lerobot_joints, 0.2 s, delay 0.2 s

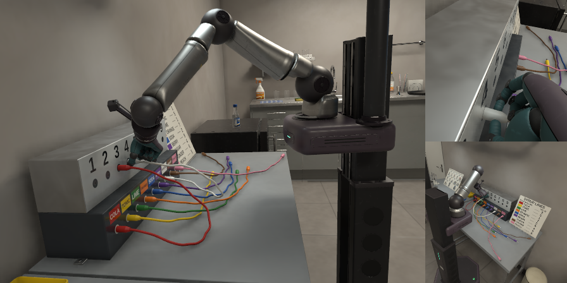R joints -10 58 32 79 106 -81 -2, 624 137 163, 49 -9 -87, -18 -98 0, 3, tips 17 34 106, 20 58 108, 7 45 64, -10 42 57, -22 41 52. Torso joints 804. Base. Camera 319 1025 416, 7 -97 -21, -100 -6 -7
{"j1.pos": -10.1, "j2.pos": 57.6, "j3.pos": 31.9, "j4.pos": 79.2, "j5.pos": 105.5, "j6.pos": -81.2, "j7.pos": -1.5, "grip.pos": 3, "thumb_x.pos": 17.1, "thumb_y.pos": 33.7, "thumb_z.pos": 106.3, "index_x.pos": 19.9, "index_y.pos": 58.1, "index_z.pos": 108.1, "middle_x.pos": 6.7, "middle_y.pos": 44.7, "middle_z.pos": 64.1, "ring_x.pos": -10.0, "ring_y.pos": 42.4, "ring_z.pos": 56.8, "little_x.pos": -22.2, "little_y.pos": 41.3, "little_z.pos": 51.6, "t1.pos": 804.4, "forward.pos": 0.0, "left.pos": 0.0, "turn_left.pos": 0.0}

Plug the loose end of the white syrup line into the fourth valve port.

{"j1.pos": -10.1, "j2.pos": 57.5, "j3.pos": 31.9, "j4.pos": 79.4, "j5.pos": 105.4, "j6.pos": -81.2, "j7.pos": -1.4, "grip.pos": 18, "thumb_x.pos": 17.3, "thumb_y.pos": 25.5, "thumb_z.pos": 107.4, "index_x.pos": 16.7, "index_y.pos": 69.5, "index_z.pos": 107.5, "middle_x.pos": 5.7, "middle_y.pos": 43.7, "middle_z.pos": 73.8, "ring_x.pos": -9.9, "ring_y.pos": 39.9, "ring_z.pos": 65.0, "little_x.pos": -21.1, "little_y.pos": 38.8, "little_z.pos": 57.8, "t1.pos": 804.4, "forward.pos": -0.1, "left.pos": 0.0, "turn_left.pos": 0.0}
